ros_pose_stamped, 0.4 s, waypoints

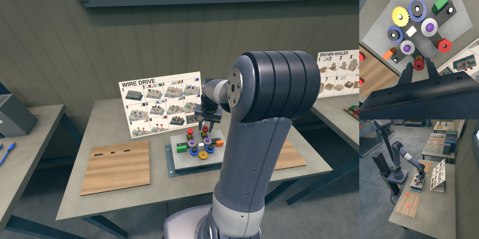R 462 -58 132, 0 0 -100, 40 91 0, 36. Base. Head -10 46. Camera 20 140 677, 69 -12 -72, -17 -99 0
pose: {position: {x: 0.4617, y: -0.0579, z: 0.1320}, orientation: {x: 0.207, y: 0.978, z: -0.001, w: 0.000}}
gripper: {position: 0.0357}
base: {forward: 0.0000, left: 0.0000, turn_left: 0.000}
head: {pan: -0.170, tilt: 0.802}

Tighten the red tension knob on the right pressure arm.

pose: {position: {x: 0.4615, y: -0.0577, z: 0.1313}, orientation: {x: 0.209, y: 0.978, z: -0.001, w: -0.001}}
gripper: {position: 0.0000}
